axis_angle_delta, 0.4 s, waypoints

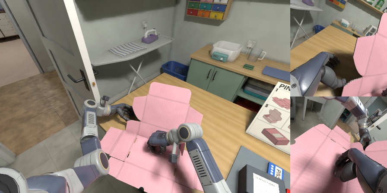R 445 49 867, 0 0 -100, 21 98 0, 16, tips 15 31 124, 21 62 125, 4 62 125, -13 63 122, -28 65 109. L 607 222 891, -11 -84 -54, -99 6 11, 52, tips 15 -13 125, 21 -80 125, 4 -80 125, -13 -81 121, -28 -83 109. Base. Head 14 40. Camera 114 21 1489, 74 18 -65, 24 -97 0

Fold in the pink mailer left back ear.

right position: -0.1 0.0 -0.7; rotation: 0.37 0.87 0.33 0.2; gripper: 0.0; thumb: 0.1 1.3 -0.4; index: 0.0 -0.6 -0.2; middle: 0.0 -0.3 -0.1; ring: 0.0 0.0 0.0; little: 0.0 0.0 0.0
left position: -1.1 -1.2 0.7; rotation: -0.88 0.14 -0.46 3.8; gripper: 5.2; thumb: 0.0 0.0 -0.1; index: 0.0 0.0 0.0; middle: 0.0 0.0 0.0; ring: 0.0 0.0 0.0; little: -0.6 0.0 0.1
base: 0.0 0.0 0.0
